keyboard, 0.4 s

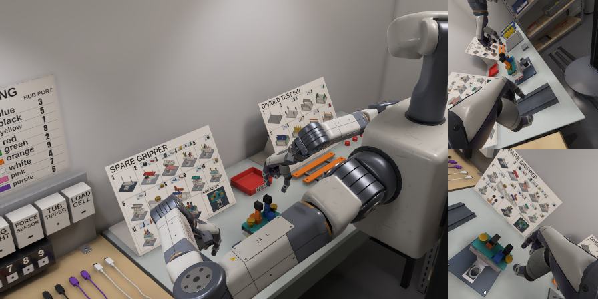R 161 851 1264, 0 100 0, -79 0 61, 25, tips 15 19 124, 15 74 126, 6 44 74, -10 40 66, -21 39 59. L -46 891 984, 0 100 0, -66 0 -75, 25, tips 15 -19 124, 15 -74 125, 6 -44 74, -10 -40 66, -21 -39 60. Base. Camera 1059, 0 50 87, 100 0 0

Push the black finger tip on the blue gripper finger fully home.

R> d81 f16 w46 q29 x1 L> x1
